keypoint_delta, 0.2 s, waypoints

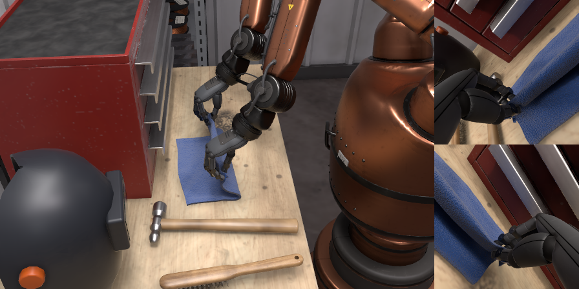R -39 662 948, 0 100 0, -98 0 -19, 0, tips 14 33 105, 20 45 106, 4 46 105, -11 38 102. L -10 662 752, 0 100 -1, 98 0 18, 2, tips 13 -34 105, 19 -48 105, 4 -48 106, -11 -42 102. Camera 732, -2 62 79, 100 3 0

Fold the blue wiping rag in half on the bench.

R486513498495501499504501501t502529486i495484493m500493497r500500500 L485513498495501499504501501t503474487i498512495m500510496r500500500
